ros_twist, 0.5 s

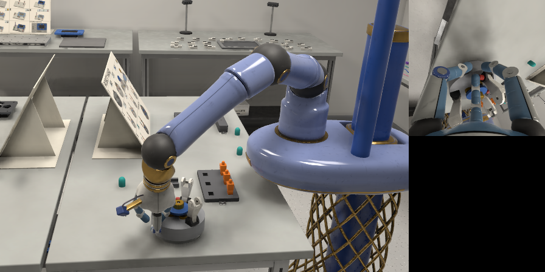R 516 297 883, 3 -40 -92, 7 -91 40, 20, tips 0 -19 146, 16 9 146, -16 6 146. Base. Camera 559 1284 1526, -14 -91 -39, -99 14 4

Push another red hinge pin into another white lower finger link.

twist: {linear: {x: -0.002, y: 0.008, z: 0.037}, angular: {x: 0.00, y: 0.00, z: 0.00}}
gripper: {position: 0.022}
thumb: {thumb_x: 0.000, thumb_y: 0.000, thumb_z: 0.000}
index: {index_x: 0.000, index_y: 0.000, index_z: 0.000}
middle: {middle_x: 0.002, middle_y: 0.004, middle_z: 0.000}
cmd_vel: {linear: {x: 0.000, y: -0.001}, angular: {z: -0.001}}
